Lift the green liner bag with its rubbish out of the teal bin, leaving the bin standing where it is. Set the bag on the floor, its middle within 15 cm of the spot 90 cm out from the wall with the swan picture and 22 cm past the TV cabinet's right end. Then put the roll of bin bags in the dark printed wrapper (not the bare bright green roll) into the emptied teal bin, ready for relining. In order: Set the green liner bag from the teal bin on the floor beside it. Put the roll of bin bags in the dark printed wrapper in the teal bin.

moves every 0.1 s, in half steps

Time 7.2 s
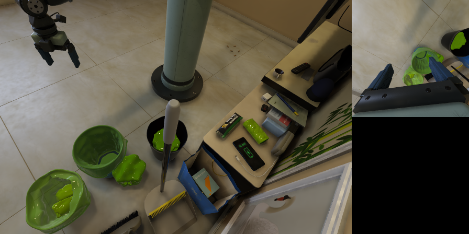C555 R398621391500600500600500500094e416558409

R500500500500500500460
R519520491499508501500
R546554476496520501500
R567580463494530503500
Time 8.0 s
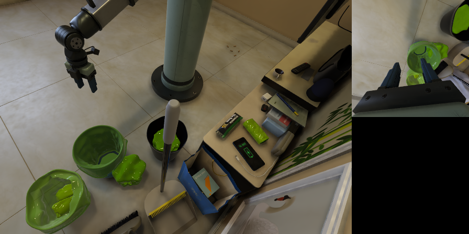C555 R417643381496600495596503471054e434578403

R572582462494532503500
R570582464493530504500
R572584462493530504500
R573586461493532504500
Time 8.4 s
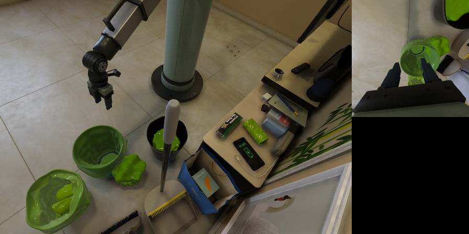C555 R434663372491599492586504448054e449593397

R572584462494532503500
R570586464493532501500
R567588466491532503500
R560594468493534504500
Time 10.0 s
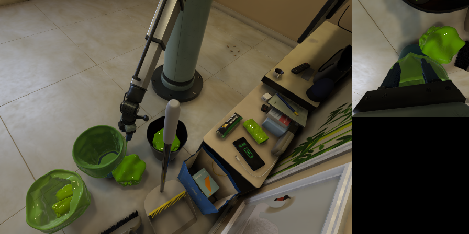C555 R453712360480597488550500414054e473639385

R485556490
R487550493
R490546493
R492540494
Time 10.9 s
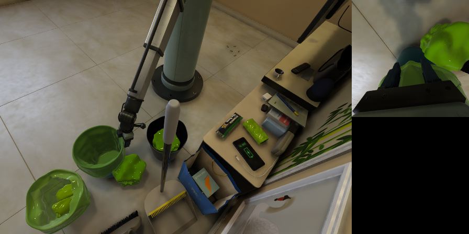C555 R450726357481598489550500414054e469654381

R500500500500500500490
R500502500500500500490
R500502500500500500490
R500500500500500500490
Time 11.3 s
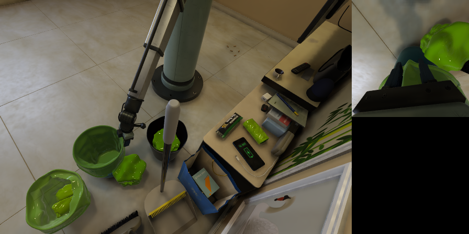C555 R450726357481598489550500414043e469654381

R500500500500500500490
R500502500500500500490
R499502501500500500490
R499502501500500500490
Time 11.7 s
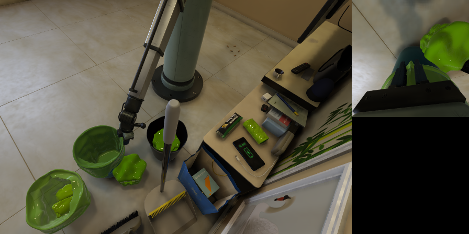C555 R450725357481597489550500414023e469654382

R500502500500500500490
R499504499500500500492
R499502499500500500493
hold
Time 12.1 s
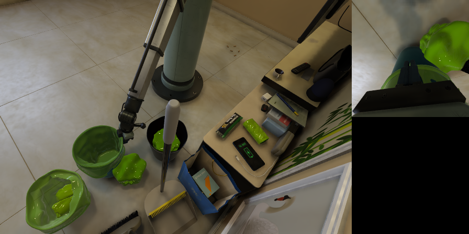C555 R450726357481597489551500414004e469654382

R500500500500500500495
hold
hold
R500502500
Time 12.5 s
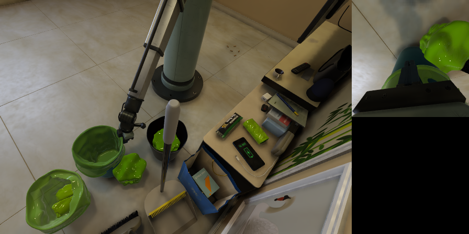C555 R450726357481597489551500414002e469654382

hold
hold
hold
hold
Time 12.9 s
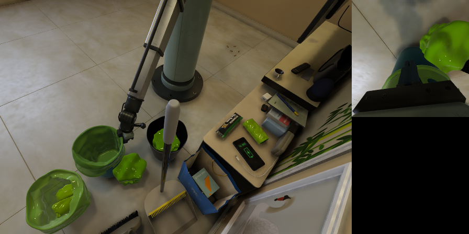C555 R450726357481597489551500414002e469654382

R504474502
R508446506
R508426506
R506424503
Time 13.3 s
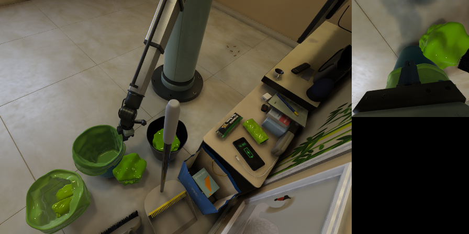C555 R451717358481597489551500414002e470646383

R496420496
R489414494
R480412488
R479414487
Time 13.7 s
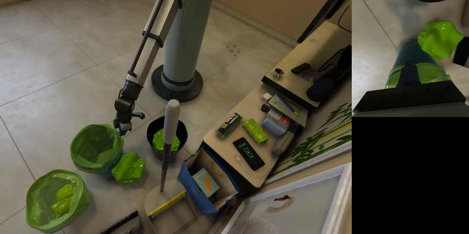C555 R450702358481598489551500414002e469630383

R478422485
R476430487
R475432485
R475432485
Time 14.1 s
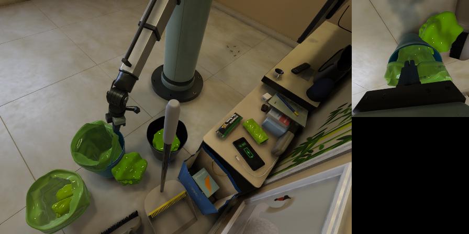C555 R445687355481598489551500414002e465616380

R475432485
R475432485
R474432484
R476436484
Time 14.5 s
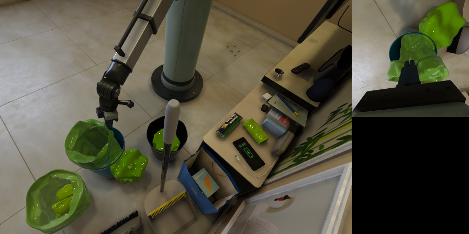C555 R439671351481597489551500414002e460604378

R485458490
hold
hold
hold
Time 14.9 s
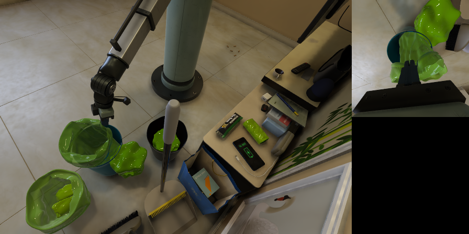C555 R437666350481597489551500414002e458599377

hold
hold
hold
hold
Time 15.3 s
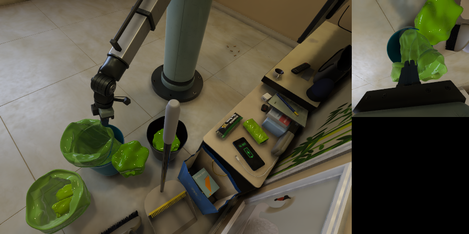C555 R438666350481597489551500414002e459599377

hold
hold
hold
hold
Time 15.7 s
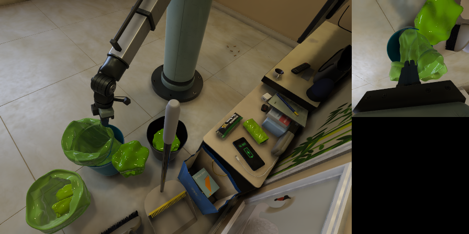C555 R438666350481597489551500414002e459599377

hold
R472416477
R446334452
R432294440
R453426459
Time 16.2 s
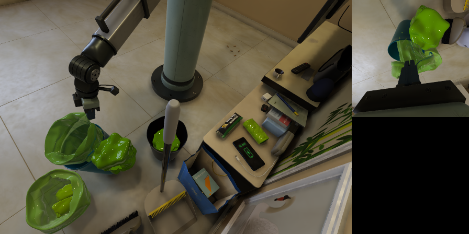C555 R429640342481598489551500414002e451576370

R481594483
R497654497
R500512500
R499352501
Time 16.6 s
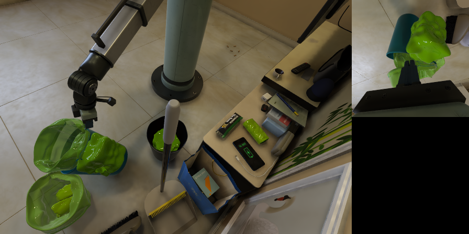C555 R426653340481597489551500414002e448588367

R500340503
R501506501
R500656500
R500666500
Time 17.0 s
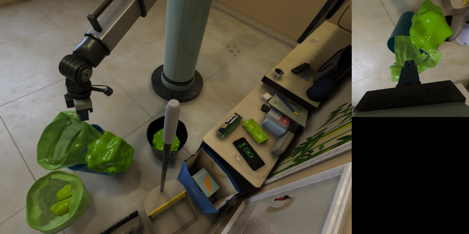C555 R426648340481597489551500414002e448584368

R501582501
R501516501
hold
hold
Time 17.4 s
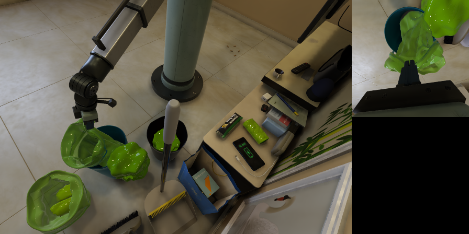C555 R426658340481597489551500414002e448593368

hold
hold
hold
hold
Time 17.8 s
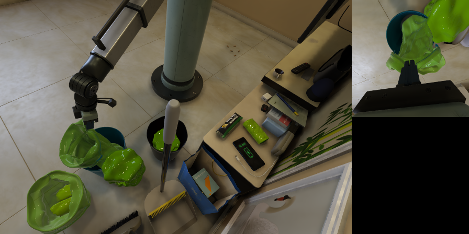C555 R426658340481597489551500414002e448593368

hold
hold
hold
hold
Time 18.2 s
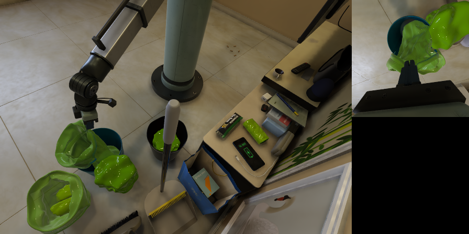C555 R426658340481597489551500414002e448593368

hold
hold
hold
hold
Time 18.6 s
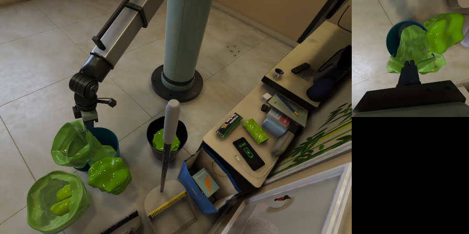C555 R426658340481597489551500414002e448593368

hold
hold
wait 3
R503478489
R506454478
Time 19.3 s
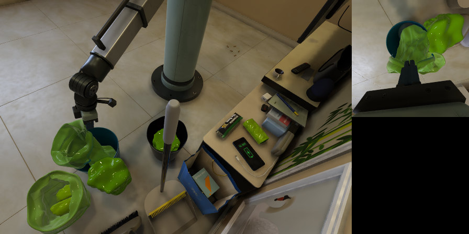C555 R426658340481597489551500414002e448592367

R508442470
R508444470
R508442470
R508444473
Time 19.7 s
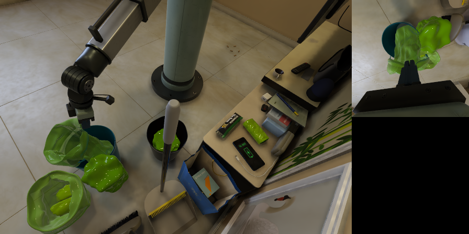C555 R428645334481597489551500414002e450582362

R505464482
hold
hold
hold
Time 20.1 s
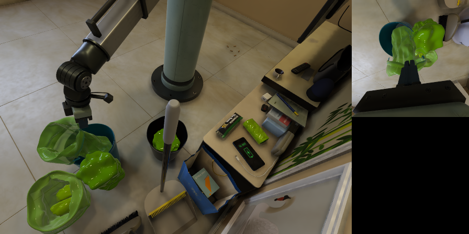C555 R429641331481598489551500414002e450578360

hold
hold
hold
hold
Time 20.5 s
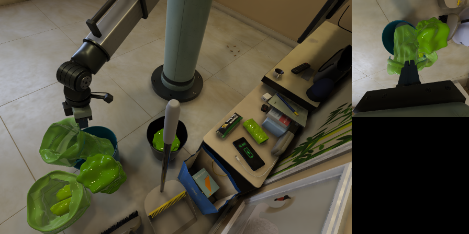C555 R429641332481597489551500414002e450578360

hold
hold
hold
hold
R496470498
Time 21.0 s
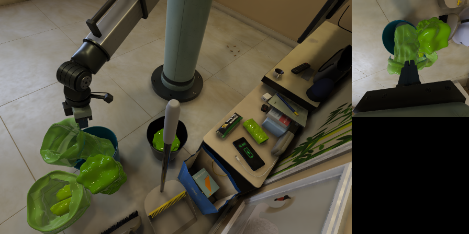C555 R429641332481597489551500414002e450578360

R492442494
R487424493
R487426493
R487426493
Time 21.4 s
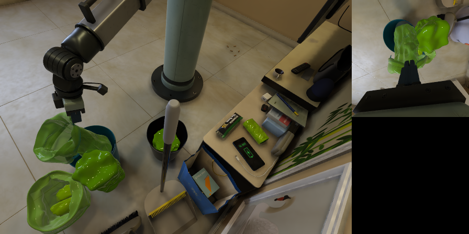C555 R427628330481597489551500414002e448566359

R490430493
R493454496
hold
hold
